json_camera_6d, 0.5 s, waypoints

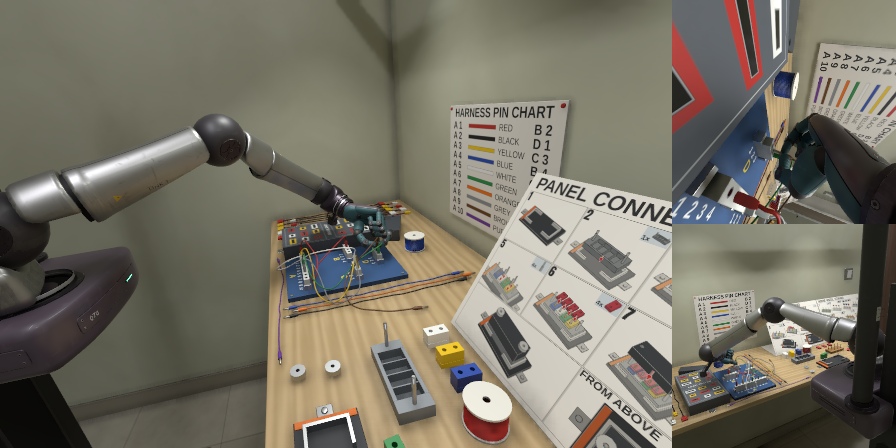R 110 61 809, 22 80 -56, 98 -17 13, 0, tips 17 38 106, 19 54 108, 7 45 62, -10 43 55, -22 42 51. Base. Camera 405, -12 -93 -35
{"arm": {"position": [0.110, 0.061, 0.809], "rotation": [-0.006, 0.573, 0.819, 0.976, -0.173, 0.129], "gripper": 0.000, "thumb": [0.017, 0.038, 0.106], "index": [0.019, 0.054, 0.108], "middle": [0.007, 0.045, 0.062], "ring": [-0.010, 0.043, 0.055], "little": [-0.022, 0.042, 0.051]}, "base": [0.000, 0.000, 0.000]}

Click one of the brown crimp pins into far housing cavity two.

{"arm": {"position": [0.109, 0.064, 0.810], "rotation": [-0.005, 0.574, 0.819, 0.976, -0.174, 0.128], "gripper": 0.000, "thumb": [0.020, 0.047, 0.101], "index": [0.021, 0.044, 0.102], "middle": [0.007, 0.045, 0.062], "ring": [-0.010, 0.043, 0.056], "little": [-0.021, 0.042, 0.051]}, "base": [0.000, 0.000, 0.000]}
